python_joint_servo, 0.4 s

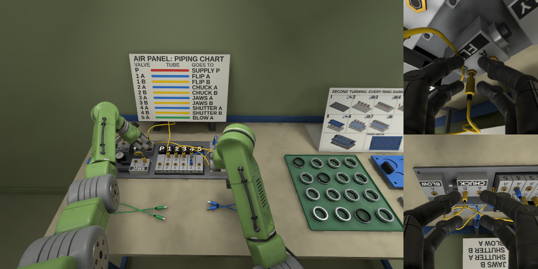R joints -20 -18 65 84 42 -135 -24, 521 -79 177, 42 0 -91, 0 100 0, 22, tips 19 -19 147, 18 19 146, -18 20 147, -18 -19 146. L joints 14 41 14 44 54 -105 -118, 713 265 73, 28 -29 -91, 74 67 1, 16, tips 18 16 147, 18 -16 146, -18 -16 147, -18 16 147. Torso joints 777. Base. Head 0 46. Camera 115 1 746, 70 0 -72, 0 -100 0
right.servo_j([-0.342, -0.312, 1.131, 1.458, 0.731, -2.359, -0.421])
right.gripper.move(0.022)
right.move_thumb(0.019, -0.019, 0.147)
right.move_index(0.018, 0.019, 0.146)
right.move_middle(-0.018, 0.020, 0.147)
right.move_ring(-0.018, -0.019, 0.146)
left.servo_j([0.245, 0.717, 0.247, 0.769, 0.939, -1.833, -2.056])
left.gripper.move(0.016)
left.move_thumb(0.018, 0.016, 0.147)
left.move_index(0.018, -0.016, 0.146)
left.move_middle(-0.018, -0.016, 0.147)
left.move_ring(-0.018, 0.016, 0.147)
torso.move(0.777)
base.move(0.000, 0.000, 0.000)
head.move(0.000, 0.798)

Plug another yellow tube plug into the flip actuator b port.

right.move_thumb(0.019, -0.018, 0.146)
right.move_index(0.018, 0.019, 0.147)
right.move_middle(-0.018, 0.019, 0.146)
left.servo_j([0.231, 0.721, 0.262, 0.764, 0.910, -1.854, -1.991])
left.move_middle(-0.018, -0.017, 0.147)
left.move_ring(-0.018, 0.017, 0.147)
